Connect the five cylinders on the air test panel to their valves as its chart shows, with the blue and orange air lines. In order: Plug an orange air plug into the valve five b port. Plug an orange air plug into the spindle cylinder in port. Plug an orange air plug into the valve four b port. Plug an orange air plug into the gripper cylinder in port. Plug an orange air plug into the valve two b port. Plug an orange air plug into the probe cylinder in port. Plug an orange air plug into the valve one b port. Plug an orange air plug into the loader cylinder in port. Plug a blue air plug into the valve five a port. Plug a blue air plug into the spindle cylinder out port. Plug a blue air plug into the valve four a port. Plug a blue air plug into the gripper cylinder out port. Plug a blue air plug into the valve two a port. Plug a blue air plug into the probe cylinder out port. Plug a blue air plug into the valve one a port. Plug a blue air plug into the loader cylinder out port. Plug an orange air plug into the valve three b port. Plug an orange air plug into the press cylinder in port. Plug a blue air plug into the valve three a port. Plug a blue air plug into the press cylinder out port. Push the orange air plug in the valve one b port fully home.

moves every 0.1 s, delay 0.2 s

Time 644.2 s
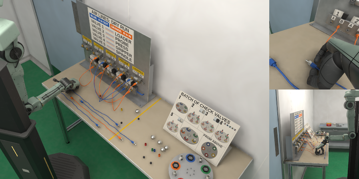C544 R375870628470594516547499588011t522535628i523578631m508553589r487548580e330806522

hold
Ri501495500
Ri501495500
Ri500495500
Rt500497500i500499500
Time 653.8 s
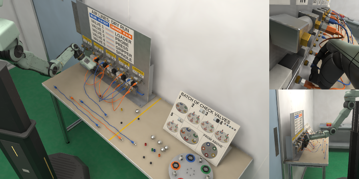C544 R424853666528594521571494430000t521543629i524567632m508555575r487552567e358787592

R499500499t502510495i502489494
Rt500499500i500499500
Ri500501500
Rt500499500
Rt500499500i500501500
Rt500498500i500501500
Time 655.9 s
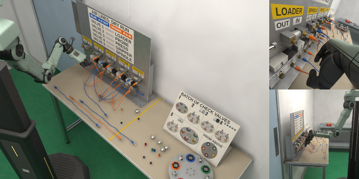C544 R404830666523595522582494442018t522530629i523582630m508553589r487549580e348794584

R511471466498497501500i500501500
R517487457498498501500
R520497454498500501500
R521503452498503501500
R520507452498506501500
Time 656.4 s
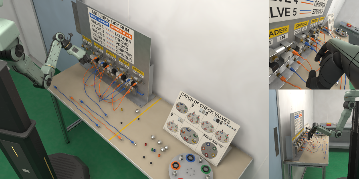C544 R410817647520596521584495446019t522530629i523583631m508553589r487549580e350800572

R519510453498508501500
R519511454498509500500
R520513454498509500500
R519515455498510501500
R519518456499513501500
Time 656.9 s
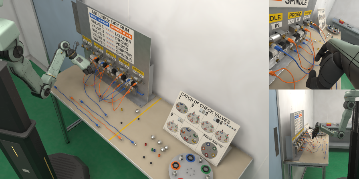C544 R421822621520597516576495435019t522530629i523583631m508553589r487549580e350804557

R518521457499515500500
R517523458498516501500
R517523459498517501500
R517524460498518501500
R517524461499518501500
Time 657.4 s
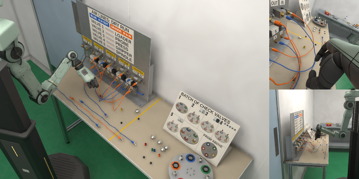C544 R431834596521597509555495417019t522530629i523583631m508553589r487549580e350806548

R517523462499518501500
R516522462498518501500
R516522463499519501500
R515521465499519501500
R514521468499518501500
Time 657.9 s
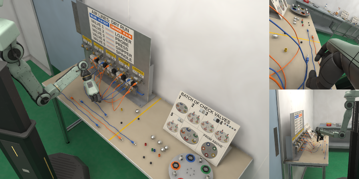C544 R440847575520598500524496403019t522530629i523583631m508553589r487549580e354805547

R513521471499518501500
R510520477499517501500
R506518486500514500500
R503514494500511500500
R501511499499509500500
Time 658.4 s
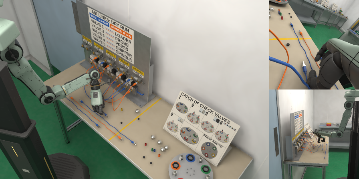C544 R446859560517598494492495400019t522530629i523583631m508553589r487549580e362804549

R500507501499505500500
R499503500500502500500
R500500500
R500500500
hold
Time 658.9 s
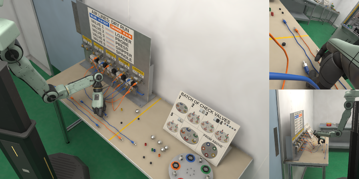C544 R446862560516598492483494402019t522530629i523583631m508553589r487549580e365803550

R501501500
R508507500
R513513500
R510514500
R504511500
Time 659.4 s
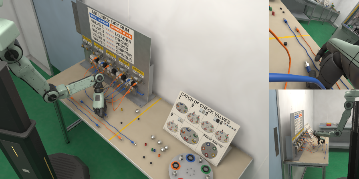C544 R449865560516598492483494402019t522530629i523583631m508553589r487549580e368802552

R500509499
R499507499
R499504500
hold
hold
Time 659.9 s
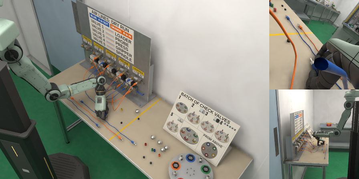C544 R450870560516598492483495402019t522530629i523583631m508553589r487549580e369801552

Rt500503500i500496500
Rt500505500i500495500
Ri501495500
Ri501495500
Ri501495500
Ri500495500
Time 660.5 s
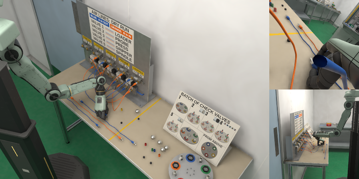C544 R450870560516598492483495402012t522534629i524578631m508553589r487549580e369801552

Rt500502500i500501500
Rt500502499i500497498m500500499r500500499
Rm500500498r500500498
Rt500502499i500495499m500500497r500500497
R500498500
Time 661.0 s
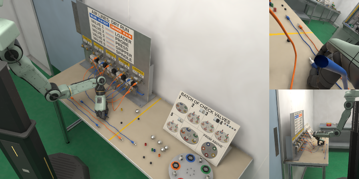C544 R450870560516598492483495402008t522536628i524573630m508553588r487549579e369801552

R500495500t500502500i500497500
R499492501t500503500i500497500m500500499r500500499
R498489503t500503499i500497499
R498487504t500504499i500496499m500500499r500500499
R498487503t501505499i501496499m500500498r500500499
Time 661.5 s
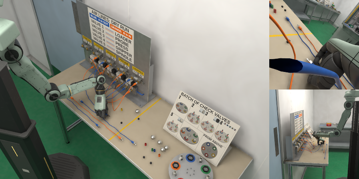C544 R450867560516598492483495402003t522539628i524569630m508553586r487549576e368801552

R499490502i501496499r500500498
Rt501506498i501495498
Rt501507497i501494497m500500499r500501499
R500500500t501508497i501493497r500501499
Ri501492497m500500499
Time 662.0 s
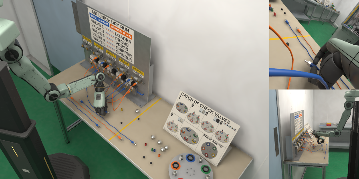C544 R449862561516598492483495402000t523541628i525567630m508553584r487549574e368802552

R499499500500499500500t501509496i501492496m500500499r500500499
R500493500501496500500t501510496i502491496m500500498
R500487501501493500500t501511495i502490495r500500499
R500482502500490500500
R499479504500488500500t501512495i501488494m500500499r500500499
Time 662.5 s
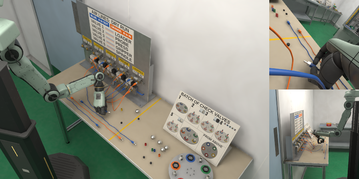C544 R449859562516598494489496401000t522541628i525567631m508553581r487550573e366802551

R500474509501485500500
R500471514502483500500t502513494i503487493r500501499
R501470520502483500500
R501470525501482500500t502515493i503487492m500501499r500501498
R501471528501482501500t502515492i500486491m500501498
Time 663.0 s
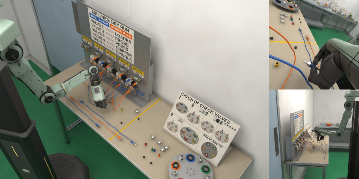C544 R449845568517599501517498402000t522541629i528566632m508553581r487550571e360804549

R501471530502482501500
R501471530502483501500t503516491
R501471531502483501500i503485490m500500499r500500499
R501471534502482501500
R501472537502482501500t503518490i503484489m500500499
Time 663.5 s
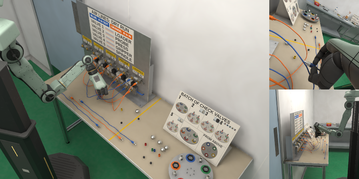C544 R449828585514599509550501413000t522542629i524567632m508554579r487551570e361803553

R502473540502482501500
R503476542502484502500t503519489i503483488m500500499r500501499
R509486543501488502500
R516497541501493502500t503519489i502482487m500500498
R520508533502496501500
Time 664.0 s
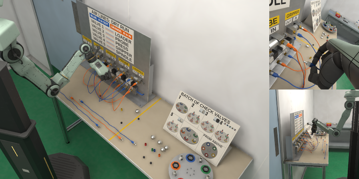C544 R451816608507599514573504432000t522542629i526567632m509554577r487552568e368799563

R520516523502498501500
R517516514
R512511509502501500500
R506507504
hold
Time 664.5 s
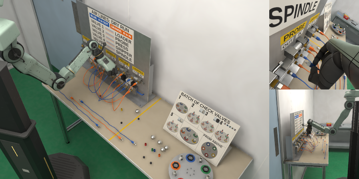C544 R460822620504599516576507435000t522542629i524567632m509554576r487552568e375794570

hold
hold
hold
hold
R501499502501501499500
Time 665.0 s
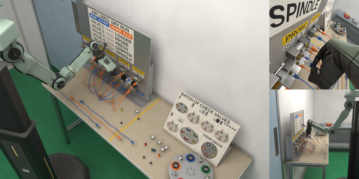C544 R461822621504598517576508435000t522542629i524567632m509554576r487552568e375794570

R502499503502502498500
R503499504502502497500
R503499504502501497500
R503499503
R503499503
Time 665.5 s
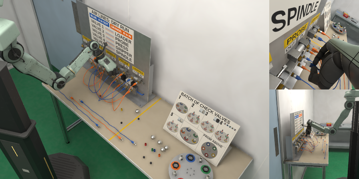C544 R462822622509598520574507433000t522542629i524567632m509554576r487552568e375794570

R503500504
R503500504
hold
hold
hold
